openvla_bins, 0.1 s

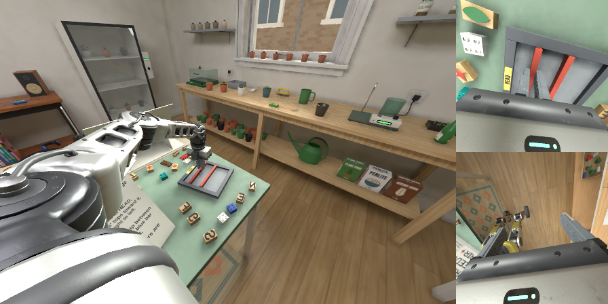R 439 167 -3, 0 81 59, 77 38 -52, 110. L -138 76 780, 0 82 58, 93 22 -31, 11. Base. Head 40 36. Camera 1374, 0 -81 -59

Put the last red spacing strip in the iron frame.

128 128 128 128 128 128 255 128 129 128 128 128 128 0 128 128 128 128 128
